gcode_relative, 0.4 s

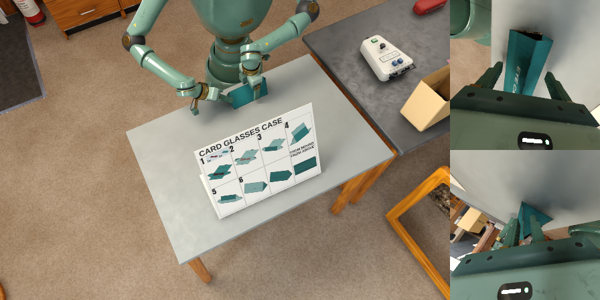R 386 -216 46, 19 73 -66, -75 -33 -58, 22. L 373 -102 32, 0 0 -100, 100 1 0, 88. Base. Camera 1178 -553 1201, -45 17 -88, 45 89 -6

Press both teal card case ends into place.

T2 G91 G1 X-0.2 Y0.6 Z5.5
